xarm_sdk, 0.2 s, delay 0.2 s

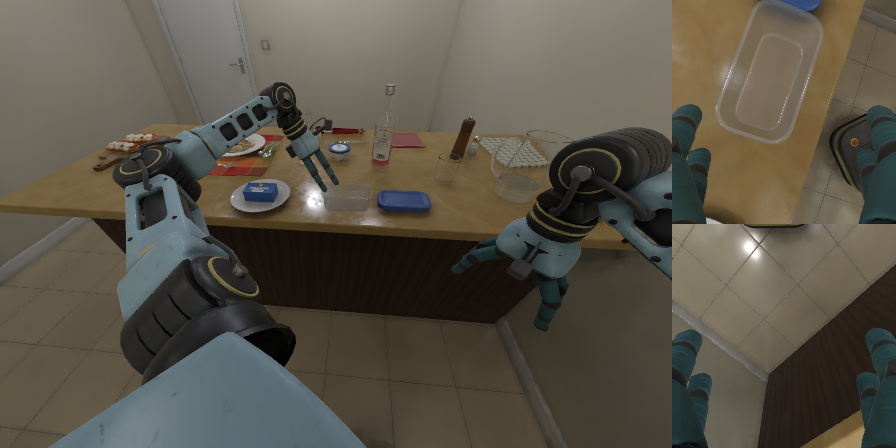R 456 50 129, 0 0 -100, 0 100 0, 112, tips 19 -66 131, 19 66 131, -19 66 131, -19 -66 131. L 456 537 128, 36 -29 -89, -43 -89 12, 112, tips 19 67 132, 19 -66 131, -19 -66 131, -19 66 131. Camera 107 67 458, 48 57 -67, 77 -64 0
right.set_servo_cartesian([455.6, 50.3, 128.6, -179.9, -0.1, 180.0])
right.set_gripper_position(850)
right.move_thumb(18.6, -65.8, 131.2)
right.move_index(18.6, 65.7, 131.2)
right.move_middle(-18.6, 65.7, 131.2)
right.move_ring(-18.6, -65.7, 131.2)
left.set_servo_cartesian([456.3, 536.5, 127.8, 172.1, -26.7, -22.1])
left.set_gripper_position(850)
left.move_thumb(18.6, 66.5, 131.6)
left.move_index(18.6, -65.8, 130.9)
left.move_middle(-18.6, -65.8, 131.2)
left.move_ring(-18.6, 66.3, 130.7)

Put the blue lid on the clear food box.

right.set_servo_cartesian([455.5, 50.3, 128.5, -180.0, -0.1, 180.0])
left.set_servo_cartesian([498.7, 513.7, 130.5, 175.9, -32.1, -34.3])
left.move_thumb(18.6, 66.6, 131.7)
left.move_index(18.6, -65.9, 130.9)
left.move_middle(-18.6, -66.2, 132.0)
left.move_ring(-18.6, 66.4, 130.6)
